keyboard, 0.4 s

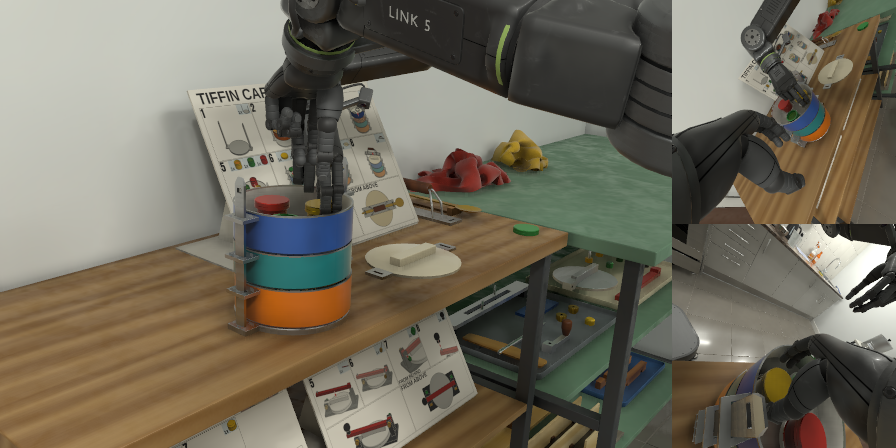R -5 265 944, -1 100 -3, 15 -2 -99, 58, tips 13 3 104, 20 74 105, 6 74 105, -8 34 55, -18 34 49. L -16 160 726, 0 100 0, 29 0 -96, 46, tips 13 -10 105, 20 -69 105, 6 -69 105, -8 -34 56, -18 -33 50. Base. Camera 414, 1 29 96, 100 -3 0

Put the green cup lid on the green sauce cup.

R> r3 w1 x1
